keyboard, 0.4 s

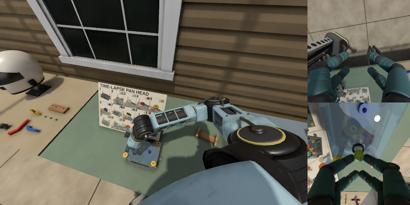R -112 570 216, -33 94 4, -14 -1 -99, 14, tips 19 -14 130, 19 16 131, -19 7 127, -19 -7 128. L -500 305 -155, 0 100 0, -91 0 42, 40, tips 19 28 131, 19 -28 131, -19 -28 131, -19 27 131. Base. Head -30 48. Camera 676, 0 74 67, 100 0 0

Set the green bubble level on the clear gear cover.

R> d2 f8 w1 k1 j1 x14
